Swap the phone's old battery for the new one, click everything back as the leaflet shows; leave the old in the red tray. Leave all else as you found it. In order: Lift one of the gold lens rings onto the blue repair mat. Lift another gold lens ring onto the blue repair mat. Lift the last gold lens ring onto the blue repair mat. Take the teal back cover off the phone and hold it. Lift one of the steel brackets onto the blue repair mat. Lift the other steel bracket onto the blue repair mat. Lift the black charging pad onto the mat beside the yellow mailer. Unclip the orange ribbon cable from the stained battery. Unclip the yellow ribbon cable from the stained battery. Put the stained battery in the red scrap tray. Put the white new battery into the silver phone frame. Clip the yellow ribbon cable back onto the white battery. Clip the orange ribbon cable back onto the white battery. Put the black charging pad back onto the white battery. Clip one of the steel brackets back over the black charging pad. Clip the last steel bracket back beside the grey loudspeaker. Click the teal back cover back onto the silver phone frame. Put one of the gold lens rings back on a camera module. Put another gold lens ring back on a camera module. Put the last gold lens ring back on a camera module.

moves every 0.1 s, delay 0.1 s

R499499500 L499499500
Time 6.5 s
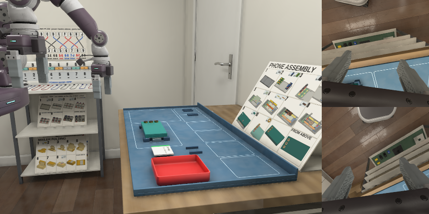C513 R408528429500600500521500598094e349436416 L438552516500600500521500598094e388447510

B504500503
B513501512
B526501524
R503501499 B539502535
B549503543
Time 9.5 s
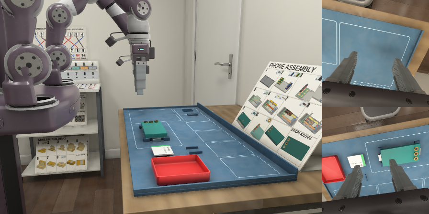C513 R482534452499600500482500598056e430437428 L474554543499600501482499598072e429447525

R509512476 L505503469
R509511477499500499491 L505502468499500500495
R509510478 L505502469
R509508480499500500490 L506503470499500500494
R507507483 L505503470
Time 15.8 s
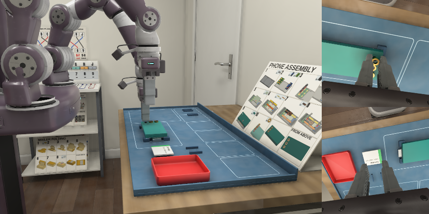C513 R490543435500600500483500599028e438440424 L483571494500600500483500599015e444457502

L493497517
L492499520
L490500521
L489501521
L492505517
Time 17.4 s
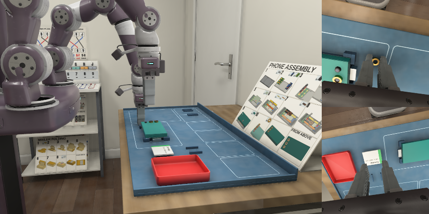C513 R489543435500600500483500599028e438440424 L478581508500600500483500599015e446461510

L500500500500500500510
hold
hold
hold
hold
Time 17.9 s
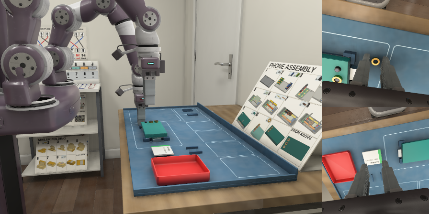C513 R490543435500600500483500599028e438440424 L478581508500600500483500599025e447461510

hold
L499494500
L498489500
L499485499
L500483499
L501481499
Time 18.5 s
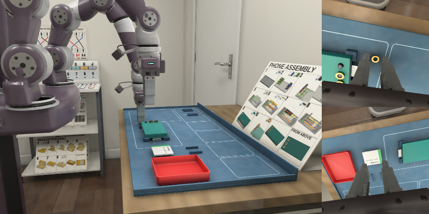C513 R490543435500600500483500599028e438440424 L478577508500600500483500599025e444459510

L503481497
L507487491
L510494486
L512497483
L514498483
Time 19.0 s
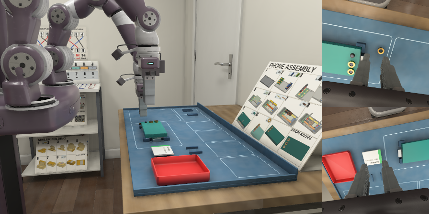C513 R490543435500600500483500599028e438440424 L481570504500600501483499599025e442456507

L513499484
L512500485
L510504487
L507508489
L503510493
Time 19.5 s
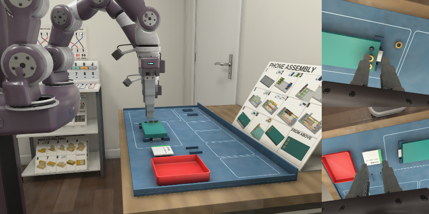C513 R489543435500600500483500599028e438440424 L488570496499600501483499599025e446458503

L501511498
L500507500
hold
L499500500500500499500
hold
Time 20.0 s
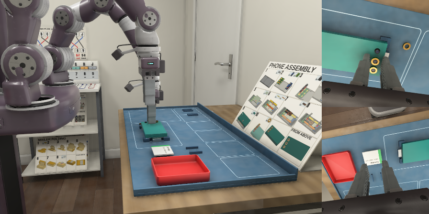C513 R489543435500600500483500599028e438440424 L489575495499600500483499599024e448461502

hold
L499499500500500500495
L498499500500500500475
hold
hold
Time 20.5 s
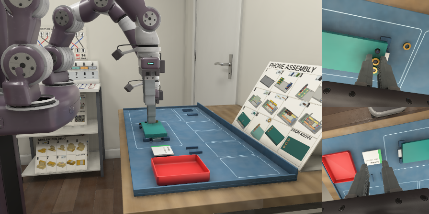C513 R490543435500600500483500599028e438440424 L489575495500600501483499599015e448461502

hold
L498498500
L498496500
L498494500
L498494500
L498496500
hold
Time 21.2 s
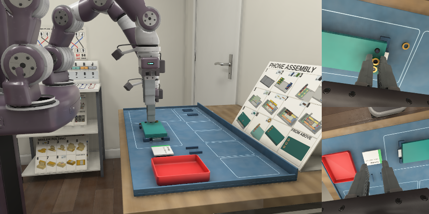C513 R489543435500600500483500599028e438440424 L488573495500600500483500599015e447460502

hold
hold
hold
L499495501
L499491504
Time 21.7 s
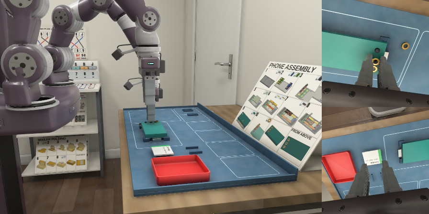C513 R490543435500600500483500599028e438440424 L488572495500600500483500599015e447459502

L498492509
L497496515
L496499518
L495500520
L495500520
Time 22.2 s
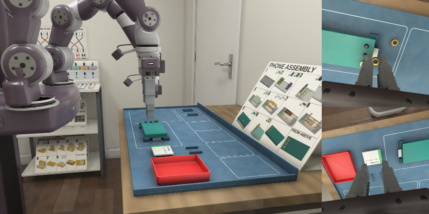C513 R490543435500600500483500599028e438440424 L487570502500600500483500599015e445458507

L496500520
L496505516
L497511511
L498515506
L499515502
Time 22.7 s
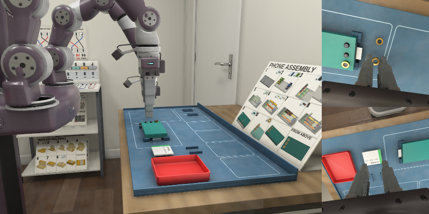C513 R489543435500600500483500599028e438440424 L486574509500600500483500599015e446459510

L499514500
L499512500
L500508500
L500504500
hold
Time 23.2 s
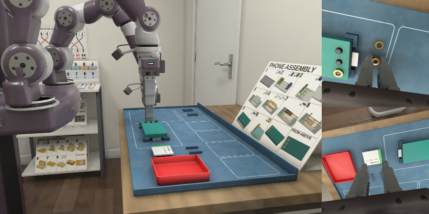C513 R490543435500600500483500599028e438440424 L486580510500600500483499599015e450463510

hold
hold
hold
L499500500
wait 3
L499499500500500500515
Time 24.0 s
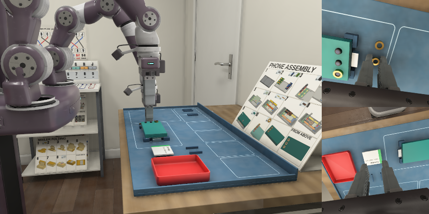C513 R490543435500600500483500599028e438440424 L486581510500600500483500599015e450464510

L499499500500500500510
hold
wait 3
L499495500
L499489500
L499485500
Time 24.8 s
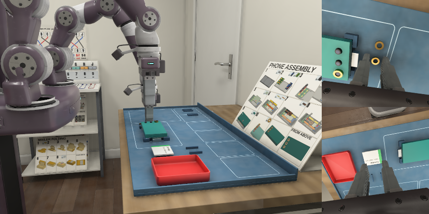C513 R490543435500600500483500599028e438440424 L486580510500600500483500599025e450463510

L499484500
L500482499
L501481497
L504485491
L506491486
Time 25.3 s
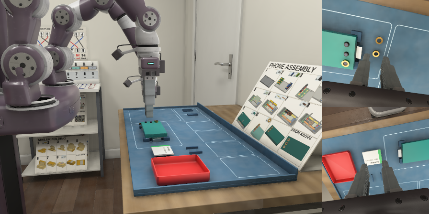C513 R489543435500600500483500599028e438440424 L487570509500600500483500599025e445457509

L509496482
L510498480
L509499482
L508500484
L506504487
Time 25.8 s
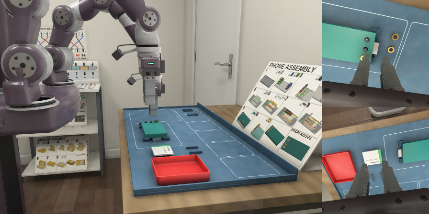C513 R490543435500600500483500599028e438440424 L492569499500600501483499599025e447459504

L505508490
L502510494
L500509498
L498506500
hold
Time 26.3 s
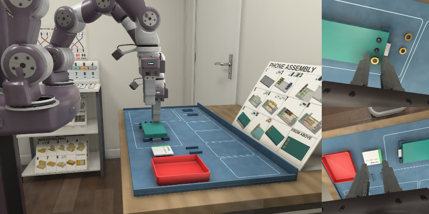C513 R490543435500600500483500599028e438440424 L493573495500600501483499599025e450462503

L499499500
hold
L500499500500500500495
L500501500
L500502500
